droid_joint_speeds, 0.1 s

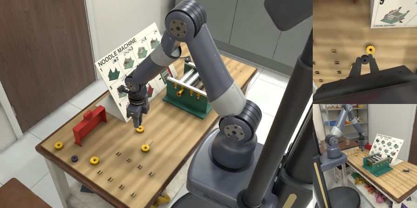R joints 0 41 102 1 36 -10, 455 0 841, 0 1 -100, 15 -99 -1, 24. Torso joints 505. Base. Camera -36 744 1791, 35 -64 -69, -87 -49 1

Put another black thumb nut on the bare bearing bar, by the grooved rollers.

[0.56, -0.43, 0.41, 0.00, 0.02, -0.55, 1.00, 0.000, 0.000, 0.000, 0.00]
